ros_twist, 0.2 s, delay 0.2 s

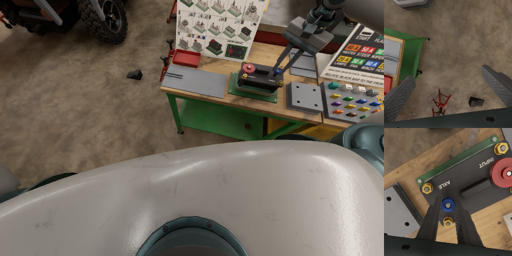R 471 -457 129, 0 0 -100, 87 49 -1, 25. L 657 267 294, 0 0 -100, 0 100 0, 128. Head -10 69. Camera 110 -11 556, 35 -6 -93, -17 -98 0

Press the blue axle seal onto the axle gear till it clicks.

right_twist: {linear: {x: 0.000, y: 0.000, z: -0.017}, angular: {x: 0.00, y: 0.00, z: 0.00}}
right_gripper: {position: 0.000}
left_twist: {linear: {x: 0.000, y: 0.000, z: 0.000}, angular: {x: 0.00, y: 0.00, z: 0.00}}
left_gripper: {position: 0.128}
head: {pan: 0.00, tilt: 0.00}
